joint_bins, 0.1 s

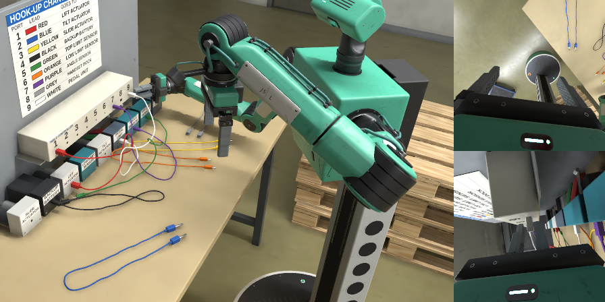R joints 5 33 43 69 107 -69 7, 557 -676 974, 93 37 1, 1 1 -100, 19. L joints 131 52 -94 95 119 -115 48, 505 318 1403, 0 0 -100, 0 -100 0, 110. Torso joints 718. Base. Camera 752 1182 1968, -25 -79 -56, -96 25 8

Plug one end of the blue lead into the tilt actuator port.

121 131 130 135 125 127 132 44 128 128 128 128 128 128 128 255 128 128 128 128
